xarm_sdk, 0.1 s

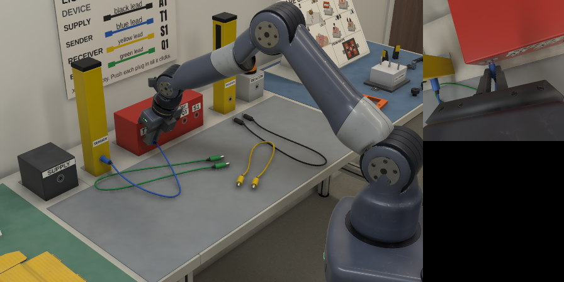R 682 -222 854, 39 -21 -90, -49 -87 -1, 13. Base. Camera 147 1142 1660, 23 -84 -49, -97 -25 -1
arm.set_servo_cartesian([682.1, -222.1, 854.3, -179.7, -26.5, -29.3])
arm.set_gripper_position(103)
base.move(0.0, 0.0, 0.0)

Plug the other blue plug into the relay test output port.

arm.set_servo_cartesian([686.8, -224.9, 854.8, -179.6, -26.7, -29.2])
arm.set_gripper_position(0)
base.move(0.1, 0.0, 0.0)
